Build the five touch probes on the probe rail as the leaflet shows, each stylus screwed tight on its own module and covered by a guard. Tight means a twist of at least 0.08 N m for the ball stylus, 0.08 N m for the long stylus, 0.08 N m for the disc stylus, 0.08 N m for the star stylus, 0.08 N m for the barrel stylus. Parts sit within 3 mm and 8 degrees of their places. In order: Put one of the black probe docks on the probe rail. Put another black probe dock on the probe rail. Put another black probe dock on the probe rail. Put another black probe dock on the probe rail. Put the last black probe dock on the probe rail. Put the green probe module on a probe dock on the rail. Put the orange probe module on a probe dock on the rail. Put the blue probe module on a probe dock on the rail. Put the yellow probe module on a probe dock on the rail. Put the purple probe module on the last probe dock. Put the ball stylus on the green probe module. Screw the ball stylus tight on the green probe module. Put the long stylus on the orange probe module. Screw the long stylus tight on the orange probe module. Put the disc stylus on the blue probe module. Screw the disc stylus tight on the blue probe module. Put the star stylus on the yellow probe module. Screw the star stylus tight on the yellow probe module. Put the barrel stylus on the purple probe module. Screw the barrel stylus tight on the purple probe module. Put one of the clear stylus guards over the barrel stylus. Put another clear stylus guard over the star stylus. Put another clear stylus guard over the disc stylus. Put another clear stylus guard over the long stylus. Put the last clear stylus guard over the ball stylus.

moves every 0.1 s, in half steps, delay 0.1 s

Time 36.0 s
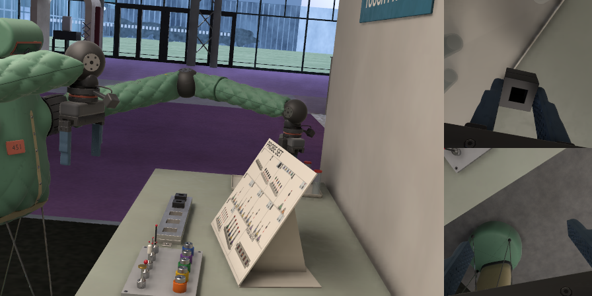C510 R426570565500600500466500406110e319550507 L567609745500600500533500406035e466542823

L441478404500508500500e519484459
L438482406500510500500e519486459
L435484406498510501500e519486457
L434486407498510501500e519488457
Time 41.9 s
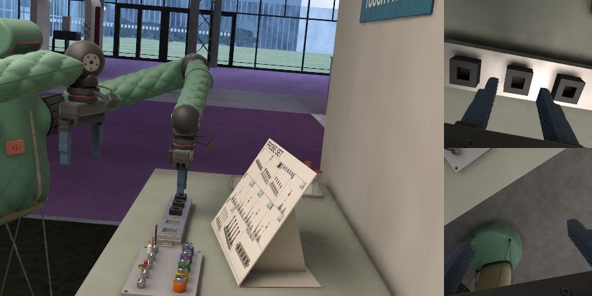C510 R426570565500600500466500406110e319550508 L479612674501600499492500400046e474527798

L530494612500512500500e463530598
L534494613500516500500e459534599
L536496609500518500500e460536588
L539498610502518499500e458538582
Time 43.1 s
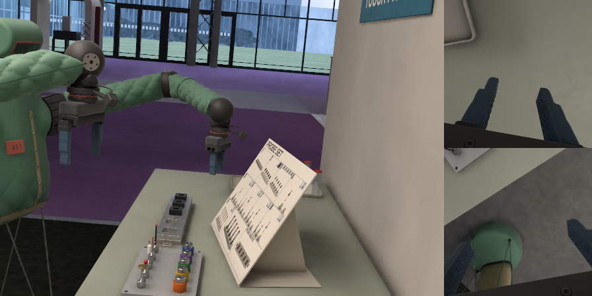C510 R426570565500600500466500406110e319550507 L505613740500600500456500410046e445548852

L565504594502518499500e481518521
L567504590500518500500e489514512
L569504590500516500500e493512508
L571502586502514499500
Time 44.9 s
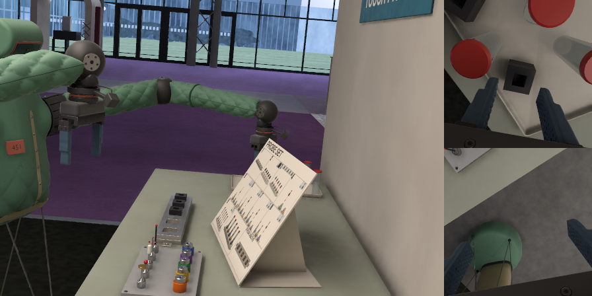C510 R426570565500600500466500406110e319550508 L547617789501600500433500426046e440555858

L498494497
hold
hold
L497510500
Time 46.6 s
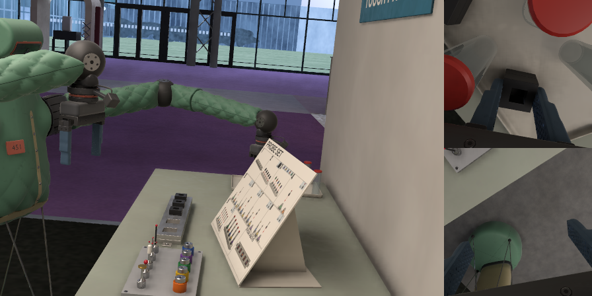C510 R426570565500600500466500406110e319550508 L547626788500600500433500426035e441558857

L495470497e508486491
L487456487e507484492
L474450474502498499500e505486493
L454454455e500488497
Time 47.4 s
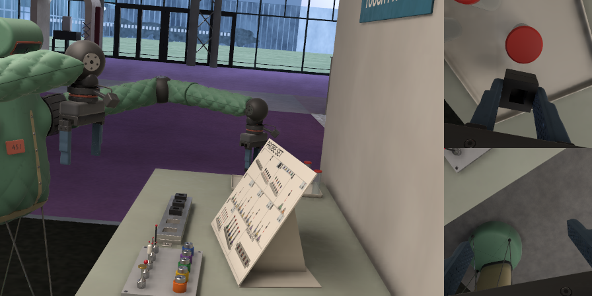C510 R426570565500600500466500406110e319550507 L535614776500600501435501424035e439554858

L431482410498492501500e523480477
L432486408500490500500e527482473
L434486407500486500500e532478467
L437490407498484501500e536476461
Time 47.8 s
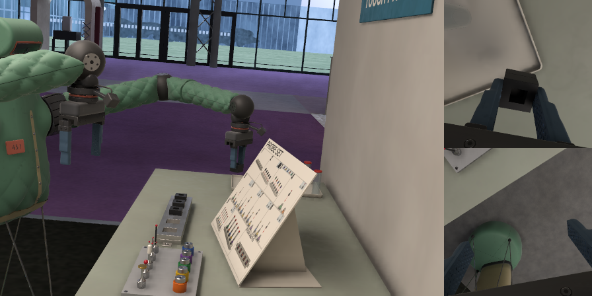C510 R426570565500600500466500406110e319550508 L521610757501600500440501420035e441551856

L437490402498484501500e541472455
L442492401498484501500e546468445
L444492401500484500500e548466441
L446492403500484500500e549464436
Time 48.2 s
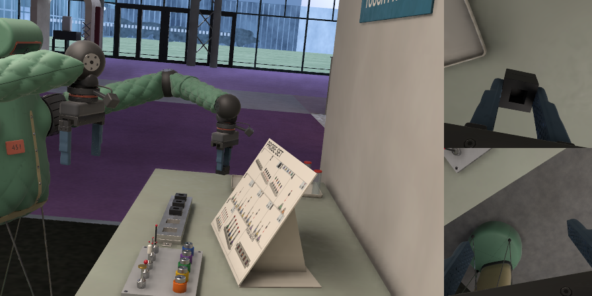C510 R426570565500600500466500406110e319550508 L508609737500600500450500414035e448545848

L446492400500482500500e552466428
L450494399498482501500e553470425
L453496399498484501500e552468418
L455500398498484501500e553470412
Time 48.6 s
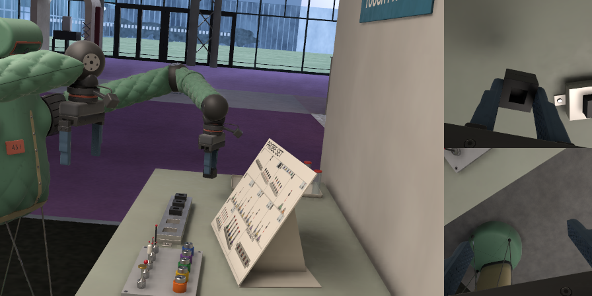C510 R426570565500600500466500406110e319550508 L497608717500600501461501408035e457538835

L457498398499482498500e550472409
L459500397499482498500e550472402
L461500396500484500500e547472396
L464500393498484501500e544474391
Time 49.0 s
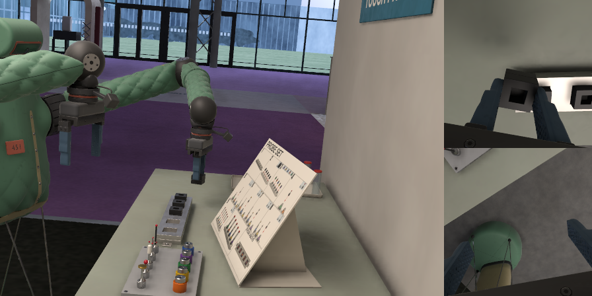C510 R426570565500600500466500406110e319550507 L489608695500600501473501404035e466531817

L467502394498484501500e541480388
L469504394497484500500e538488388
L473506396499486498500e534490386
L475508395499488498500e531492381
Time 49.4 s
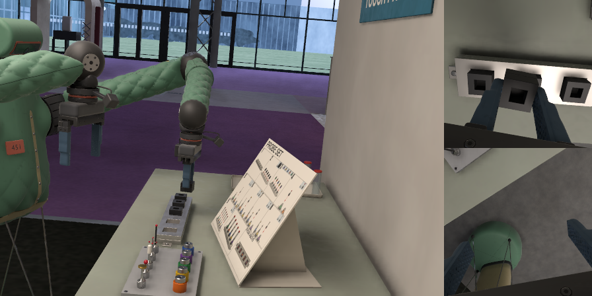C510 R426570564500600500466500406110e319550508 L482609673500600501484501401035e474525795

L478508392499488498500e527496379
L479512394498490501500e523504382
L484516400498492501500e519510385
L489518412497494500500
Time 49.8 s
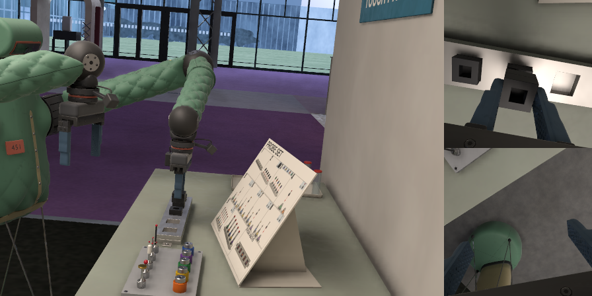C510 R426570564500600500466500406110e319550508 L477612650500600501492501400035e478523772

L493520434499496498500
L496520460
L498516478499498498500
L501508494
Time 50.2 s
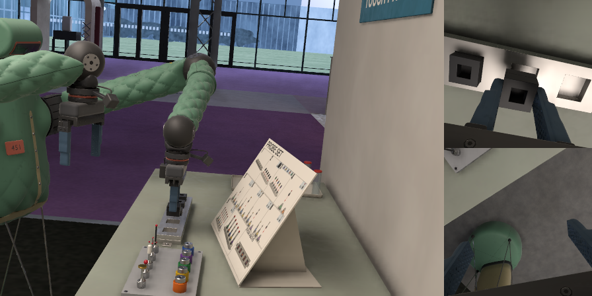C510 R426570565500600500466500406110e319550508 L475617635500600501496501400035e480525756

hold
hold
L498496501
hold
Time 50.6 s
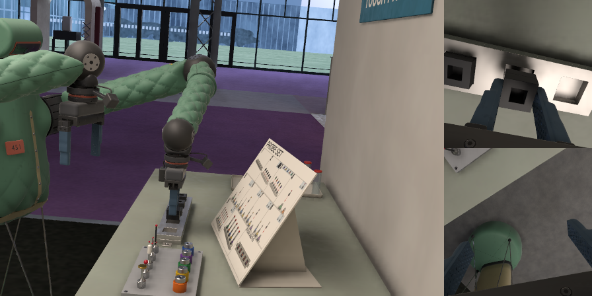C510 R426570565500600500466500406110e319550508 L475618634500600500496500400035e481526755

hold
L499498506
L501498507
hold
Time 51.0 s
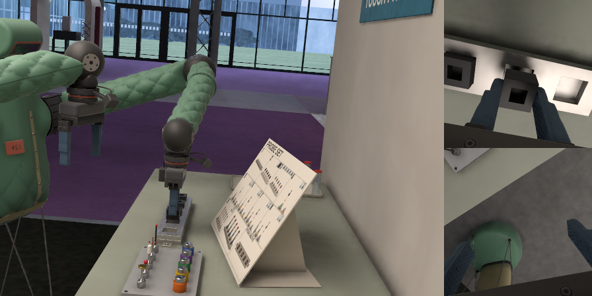C510 R426570565500600500466500406110e319550508 L475618634500600500496500400035e481526755

hold
hold
L497504502
L497512502
L498518504498500501500
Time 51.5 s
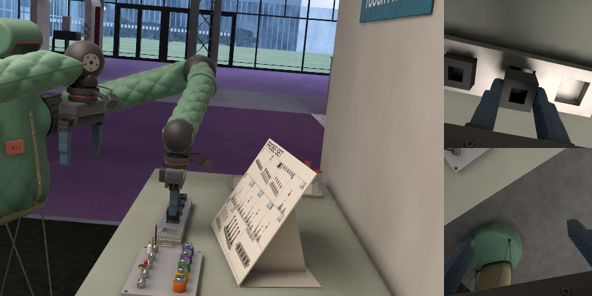C510 R426570565500600500466500406110e319550508 L475619634500600500496500400035e481526755

L500518503e506516488
L500516503
L498512501
L497508502
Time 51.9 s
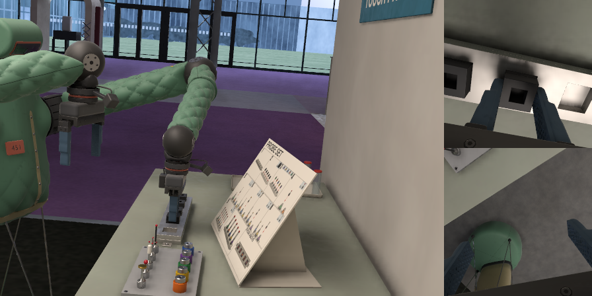C510 R426570565500600500466500406110e319550508 L475623634500600500496500400035e481528755

hold
hold
L500500503500500500511
hold
hold
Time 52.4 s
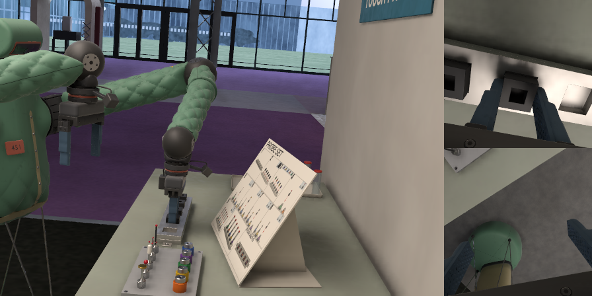C510 R426570565500600500466500406110e319550508 L475624634500600500496500400035e481528755

hold
L498490504
L498476504
L504456512
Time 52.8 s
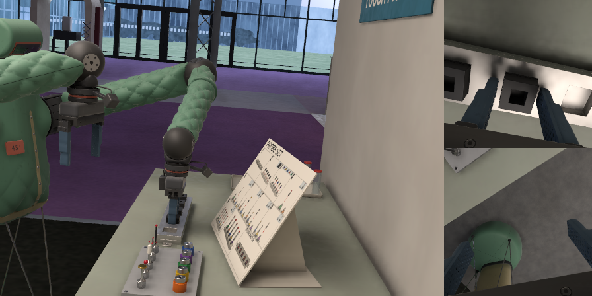C510 R426570565500600500466500406110e319550508 L475624634500600500496500400046e481528755

L514434527500498500500
L529424549e489476547
L539430569500498500500e487480561
L549438584500496500500e487488574
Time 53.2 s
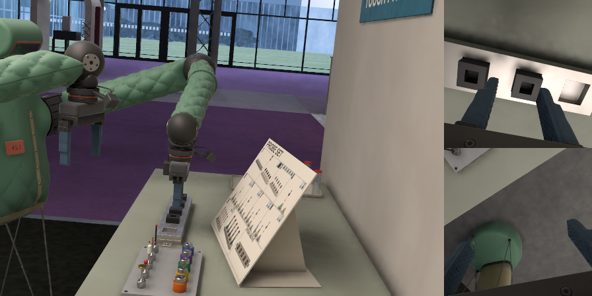C510 R426570565500600500466500406110e319550508 L478613639500600500497500400046e479524762

L553450589e489500576
L557456590501496502500e487502577
L555464592500494500500
L558468595502492499500
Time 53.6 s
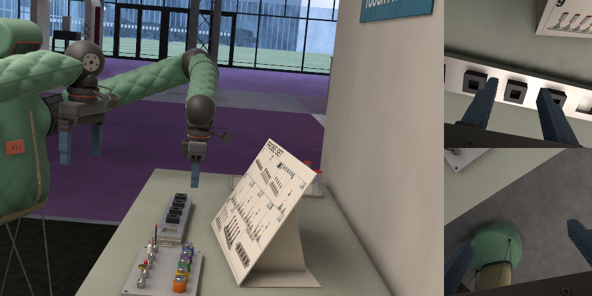C510 R426570565500600500466500406110e319550508 L490602656499600499499499400046e476521780

L557472598502492499500e485514571
L558476595500492500500e483512565
L559478596500492500500e481514563
L559480596502492499500e483518559
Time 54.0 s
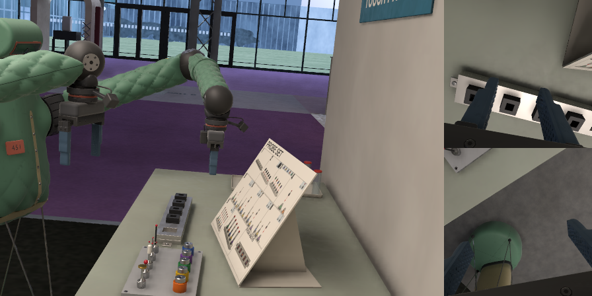C510 R426570565500600500466500406110e319550508 L502596676500600499505499400046e471523798

L559482596502490499500e484518556
L558486599500490500500e482520555
L558488599500490500500e481520551
L558490599500490500500e483522546
